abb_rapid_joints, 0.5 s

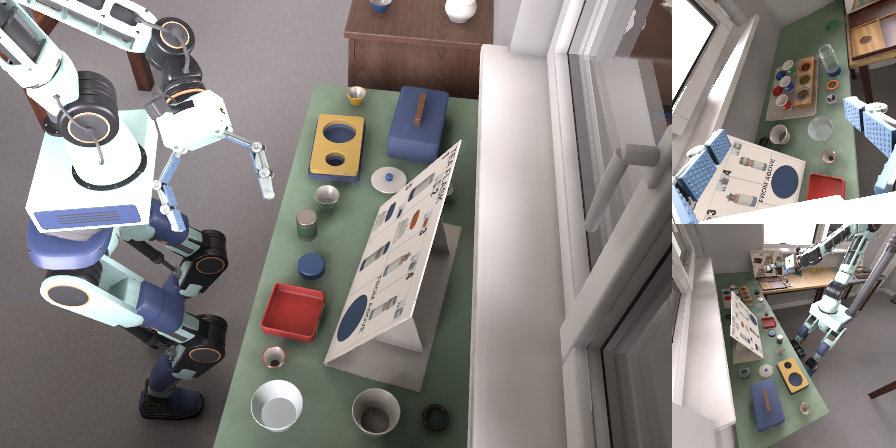R joints -10 -25 -27 143 -84 55 -51, 292 -323 401, 23 -82 -52, -94 -7 -32, 138. Torso joints 307. Base. Camera 400 -955 1152, 6 62 -78, 99 -10 0
MoveAbsJ [-10.0,-24.8,-27.5,142.8,-83.5,55.4,-51.1], vmax, fine, tool0;
g_MoveTo 138.0;
Set_torso [307.3];
Set_base [0.0,0.0,0.0];

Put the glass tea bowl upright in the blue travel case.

MoveAbsJ [-17.9,-21.6,-34.7,133.0,-67.3,53.4,-55.9], vmax, fine, tool0;
